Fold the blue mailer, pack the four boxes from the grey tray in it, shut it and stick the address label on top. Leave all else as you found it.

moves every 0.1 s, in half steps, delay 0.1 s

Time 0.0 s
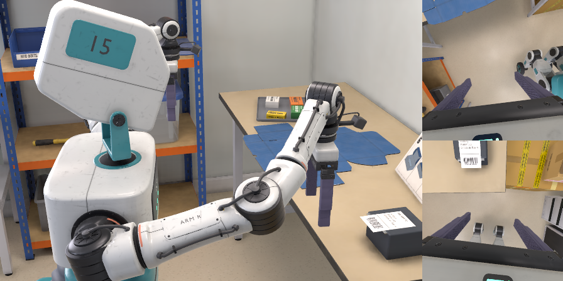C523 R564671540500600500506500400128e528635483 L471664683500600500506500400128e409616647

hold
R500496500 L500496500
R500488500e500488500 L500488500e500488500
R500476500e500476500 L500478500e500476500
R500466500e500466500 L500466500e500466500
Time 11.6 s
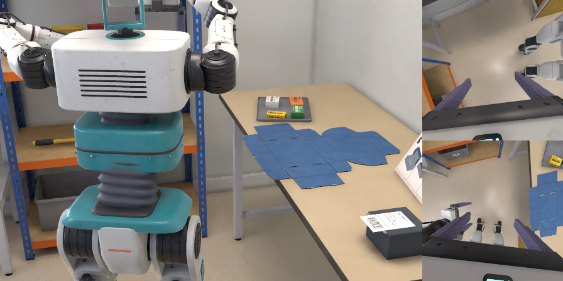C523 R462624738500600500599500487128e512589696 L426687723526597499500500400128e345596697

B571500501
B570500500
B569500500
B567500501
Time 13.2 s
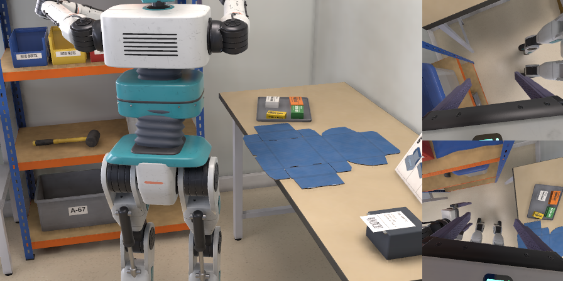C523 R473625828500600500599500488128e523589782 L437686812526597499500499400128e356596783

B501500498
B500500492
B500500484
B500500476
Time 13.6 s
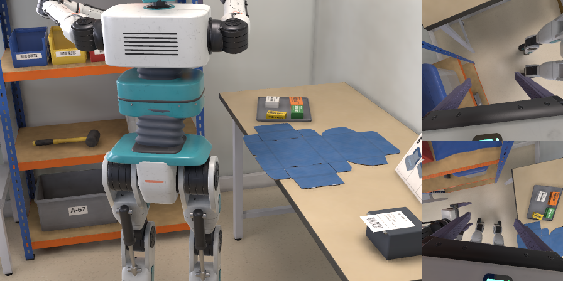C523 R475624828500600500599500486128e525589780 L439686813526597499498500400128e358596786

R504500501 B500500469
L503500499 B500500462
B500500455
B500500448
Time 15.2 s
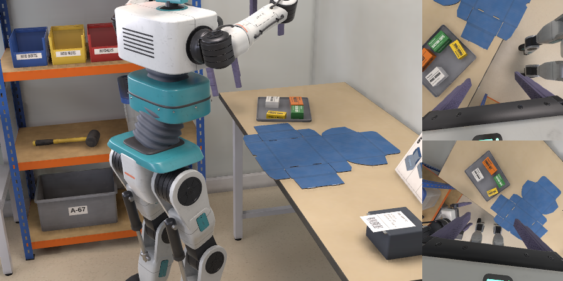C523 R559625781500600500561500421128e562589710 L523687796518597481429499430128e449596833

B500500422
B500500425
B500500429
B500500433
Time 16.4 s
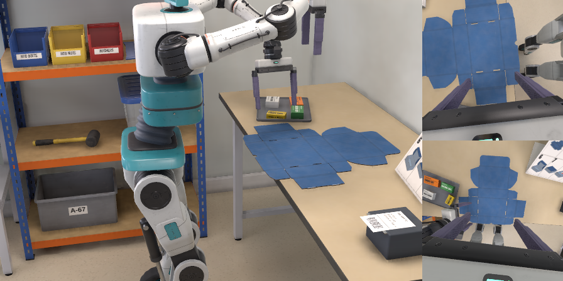C523 R585625719500600500512500401128e552589659 L562686751506597475403499476128e514596822

L499500502 B500500491
hold
R499500502
hold
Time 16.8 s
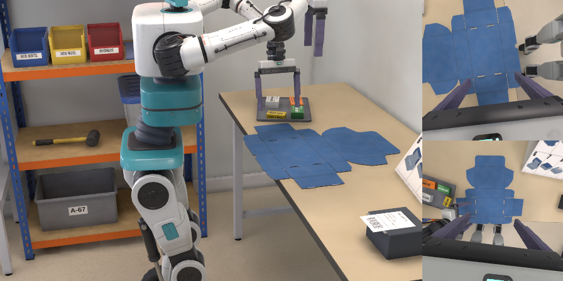C523 R586625717500600500510500400128e552589658 L563687748505597475402500478128e516596821

hold
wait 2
R505504497499496497500
R511510493498490493500
R517518486497482489500e505504472
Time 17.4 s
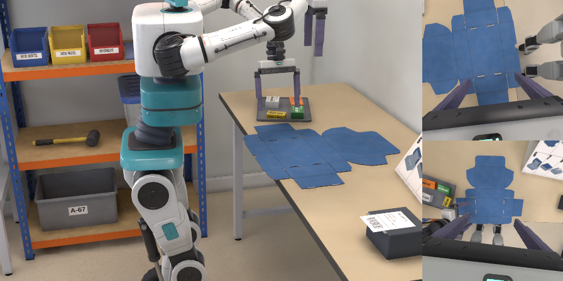C523 R586625716501600499512499401128e552589657 L563686748505597475402500478128e516596821

R523526480496474486500e505500464
R527534475494468486500e504500455
R527546469490460484500e505504451
R523558461486454483500e505506445
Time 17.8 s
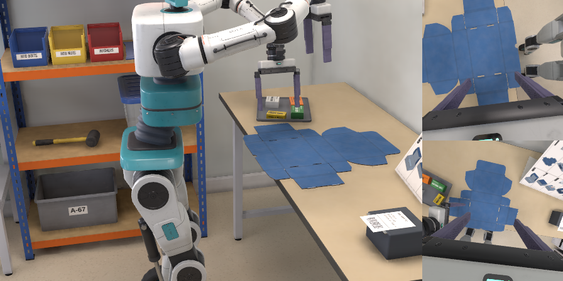C523 R591630713511599497529494405128e553589651 L563687748505597475402500478128e516596821

R514570454485448487500e503508438
R504582449484442491500e500508433
R488594444482440496500e496510432
R469604438482438503500e493510431
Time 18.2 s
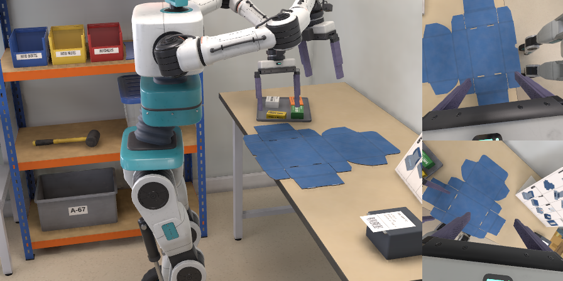C523 R594648701524597493567478429128e553592634 L563686748505597475402500478128e516596821

R452610432482436509500e489512429
R434610431485436514500e485514428
R416606434490440520500e482512431
R402596438493444523500e481510441
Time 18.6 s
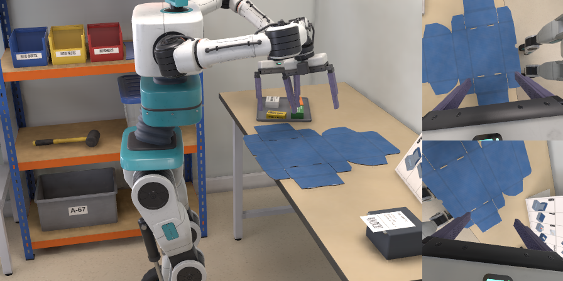C523 R582673687521597492593478472128e550594618 L563687748505597475402499478128e516596821

R394584443497450524500e480512445
R394570452501456523500e478512449
R399556462504464522500e481512460
R413540470504472520500e483506467
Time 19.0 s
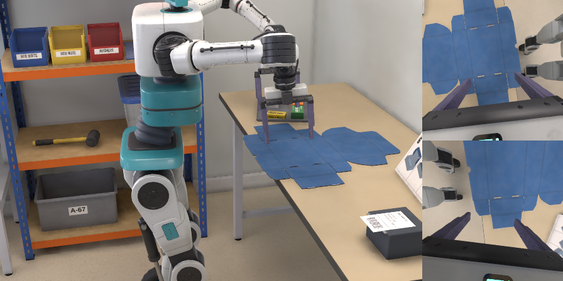C523 R559690675507600496599494508128e545597607 L563687748505597475402500478128e516596821

R431528478503478516500e487506475
R454516487503486509500e492504487
R475508494501494504500
R492502498499498502500
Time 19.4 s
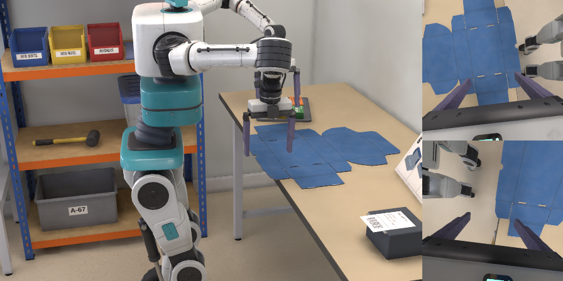C523 R546696671498600499597502523128e543597603 L563686748505597475402500478128e516596821

R500500500499500502500
hold
hold
R488508532500500500460 L528518484500500500495
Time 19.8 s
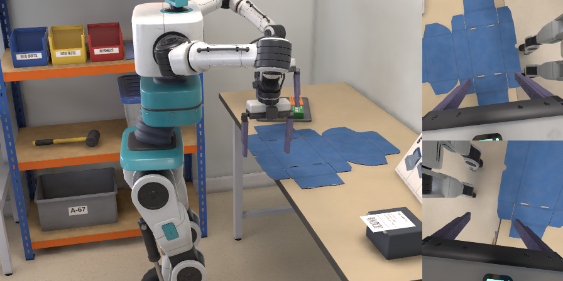C523 R545696671497600499597503523128e543598603 L563687748505597475402500478128e516596821

R478516562500500500460 L557538466500500500489
R476518574500500500460 L566546458
R477518572 L566544458500498500484
R477518572502500501460 L563542459e548528440
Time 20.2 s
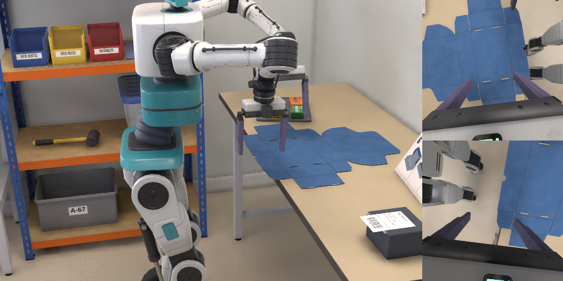C523 R541699684497600498597503523113e551601619 L574694741505597475403499478112e527602810

R478520571502500501460 L561544459499500497497e541532442
R478532564502500501460 L553550458e537538442
R480542557501500498460 L540554458
R487542540501500498460 L526548464501498498500
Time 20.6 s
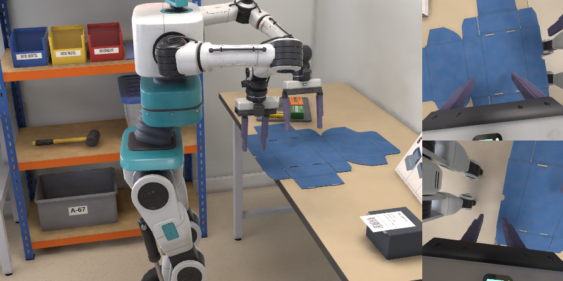C523 R536704697496600499597504523044e555605631 L585703734505597474403499478109e534607800

R493534523502500501476 L512538475
R497520510 L507520485
L501506496
hold
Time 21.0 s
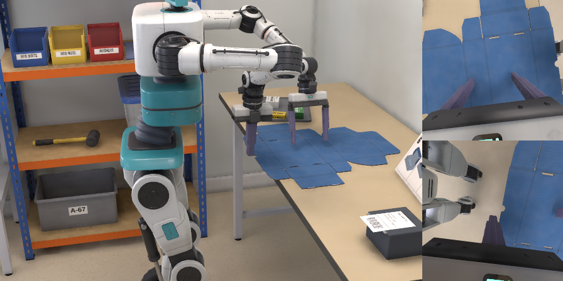C523 R534711703497600499597504523000e555611638 L589711728505597475403499477109e538614793

hold
R505512504500512500500 L503518497
R509524505500522500500e500512506 L504536495
R505518504500516500500 L502534494
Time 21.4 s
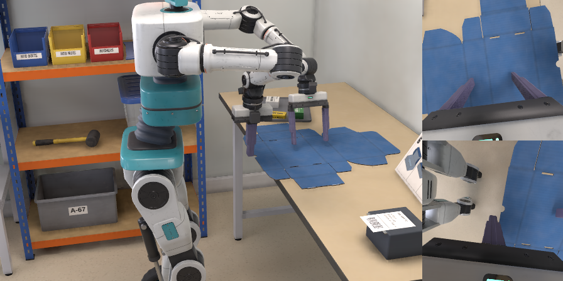C523 R535713703496600499598504517000e555613639 L589714727505597475403499477109e538616791

R504506501 L501520498
R500512500 L500518500
R504522501 L497520501
R516516503 L494522500
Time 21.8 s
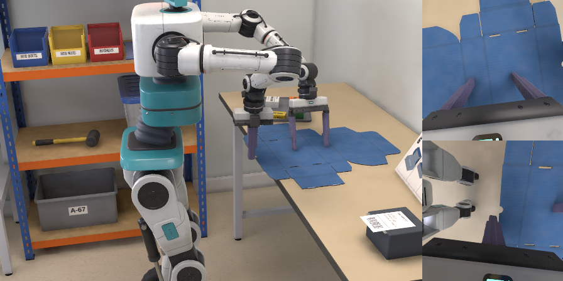C523 R535715704497600500599503512000e555614639 L589716727506597475403500477109e538617791

R526504504 L492522499
R520498504 L490522499
R513498504503502499500 L489522496
R513494504517502499500 Le501504496
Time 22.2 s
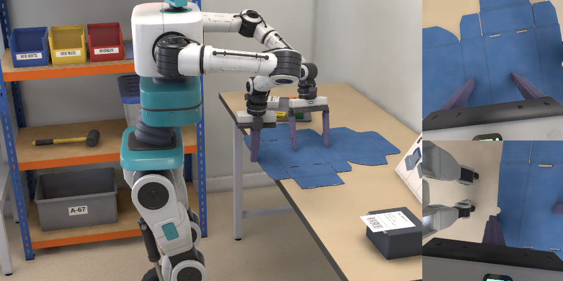C523 R538717704495600499599505513000e555615639 L589716727506597475403500477109e538617791

R513492504532500500500
R513492504539500502500
R513492504537500501500
R516492503523486499500
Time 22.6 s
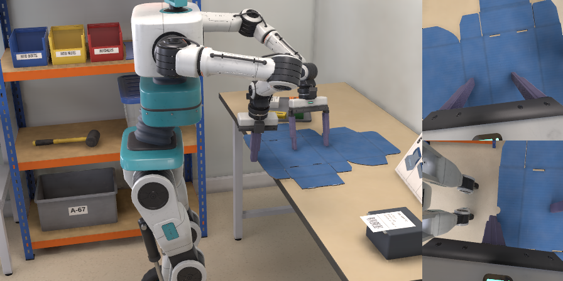C523 R538717704492597521599505514000e552618621 L589716727506597475403500477109e538617791

R518492502507474498500e500484494
R516490501489480494500e513472533
R515486500476490490500
R516480503468498488500 L488522498
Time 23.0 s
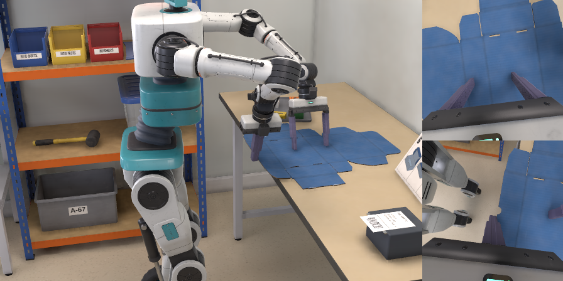C523 R538715704489597520596505527000e554613626 L589716727506597475403500476108e538617791

R517476505468504488500 L490522499500502500500
R518470508478504489500 L492524499
R522466509490504493500 L494524500
R524468510499504489500 L496524501
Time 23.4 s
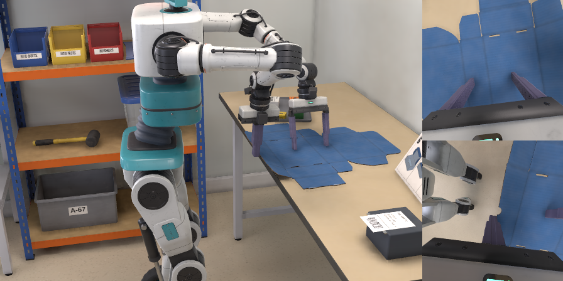C523 R540710704496600500597504525000e555608639 L589716727506596474403500477109e538617791

R526472510504504482500 L497524501
R526478510507502473500
R525482508508500469500
R532482510508500469500e499476508
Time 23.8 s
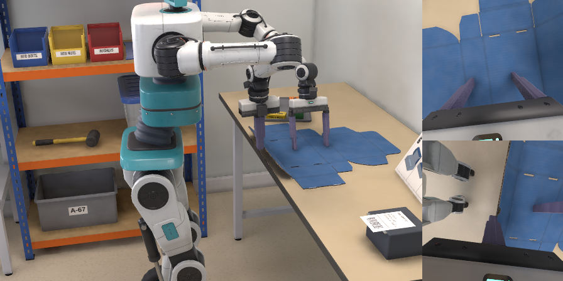C523 R544706705507600501597493523000e555604639 L589716727506596474403500477109e538617791

R540482513508500473500e498476514
R548484513507500479500e498484506
R554490515505500485500e499494502
R557498514511500493500
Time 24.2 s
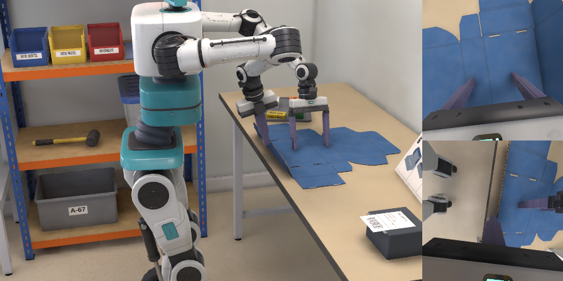C523 R550702707526596506594473522000e555600641 L589716727506596474403500477109e538617791

R557506514519500500500
R551518512526500504500
R547528511528502505500
R539536508523502505500
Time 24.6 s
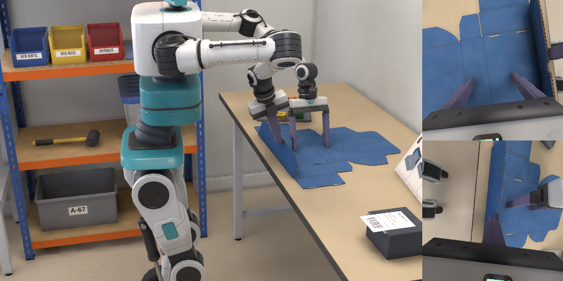C523 R562703710527594521594469517000e554604630 L589716727506596474403500477109e538617791

R534540506518500504500
R522538503510500503500
R517534499
R513532498
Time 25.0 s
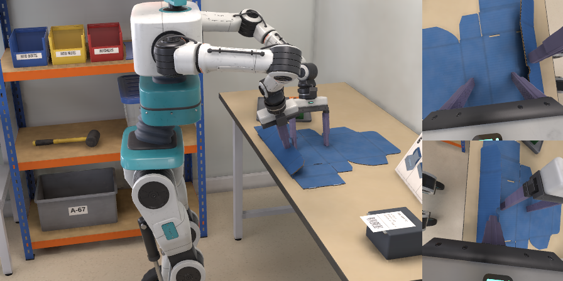C523 R567708711525591532594469514000e553609625 L589716727506596474403500477109e538617791

R511528497
hold
hold
hold
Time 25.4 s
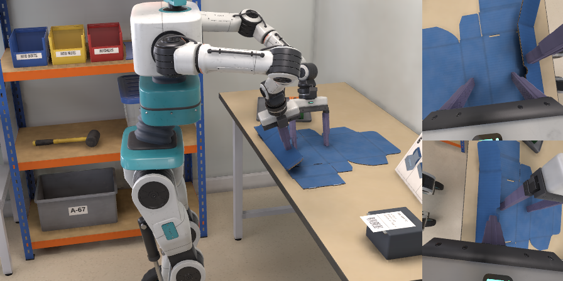C523 R568709712525591532594469514000e554610625 L589716727506596474403500477109e538617791

hold
hold
hold
hold
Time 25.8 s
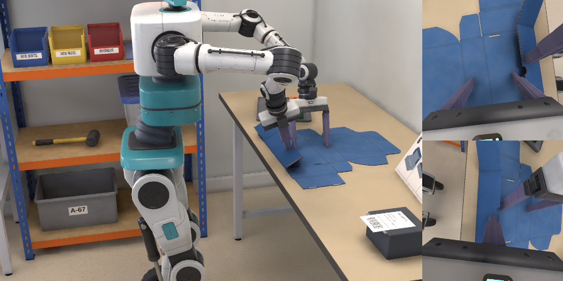C523 R568709712525591531594469514000e554610625 L589716727506596474403500477109e538617791

hold
hold
hold
hold
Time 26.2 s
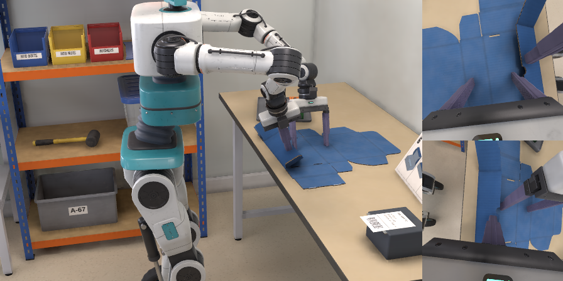C523 R568710712525591531594469514000e554610626 L589716727506596474403500477109e538617791

hold
hold
hold
hold
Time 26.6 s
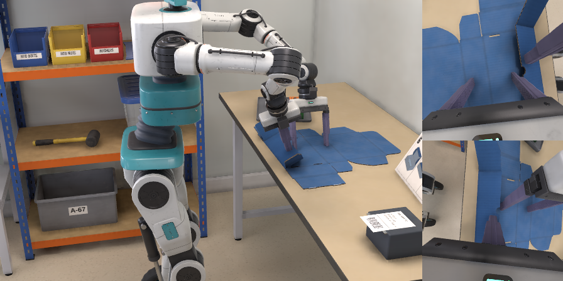C523 R568710712525591532594469514000e554610626 L589716727506596474403500477109e538617791

hold
hold
hold
hold
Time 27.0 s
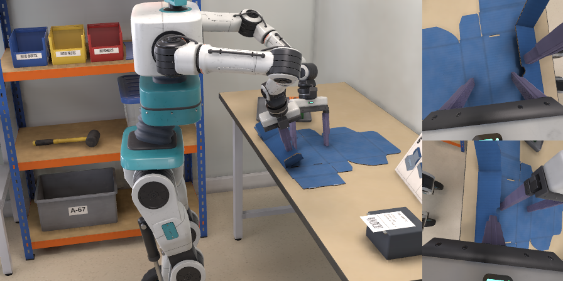C523 R568710712525591532594469514000e554610626 L589716727506596474403500477109e538617791

hold
R482484490488500498500
R459458483476500497500e506452533
R440458483468500496500e508446561
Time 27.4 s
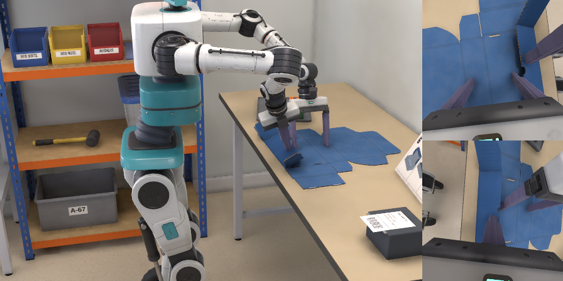C523 R566707710527593526594469515000e554606629 L589716727506596474403500477109e538617791

R433472479464500495514e506456580
R444492459472498504512
R460508435484498518527
R473516418492500527500
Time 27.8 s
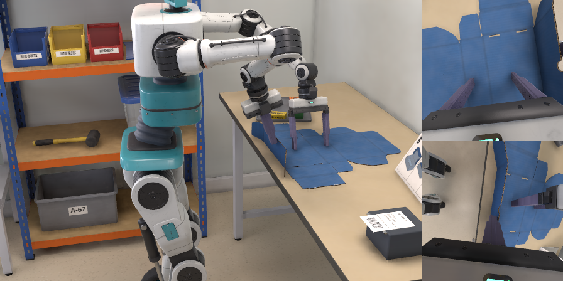C523 R553702703526596506594473523014e555599635 L589716727506596474403500477109e538617791

R483518415495500530531
R487518414493500529500
R489520415493500527540
R493528416496500518540
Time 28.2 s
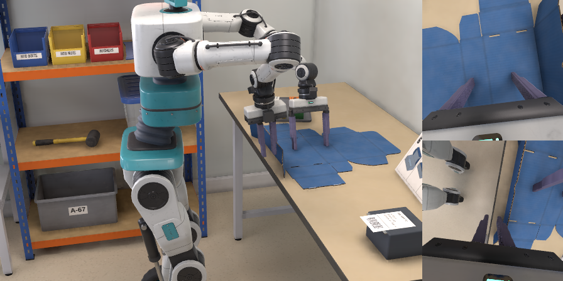C523 R549705684505600501597494523046e550600617 L589716727506596474403500477109e538617791

R499534422e472530430
R523522453e482524459
R548508488
R559502512
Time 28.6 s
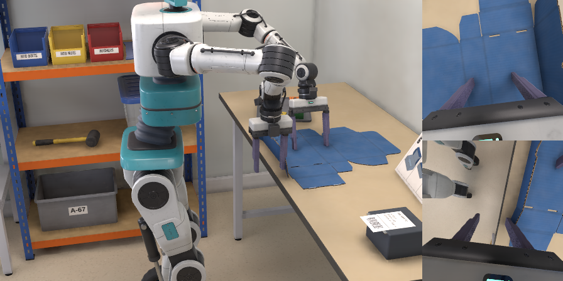C523 R550710671500600501597500523075e546604607 L589716727506597474403500477109e538617791

R557502524
R550502535
R543502543
R528502551
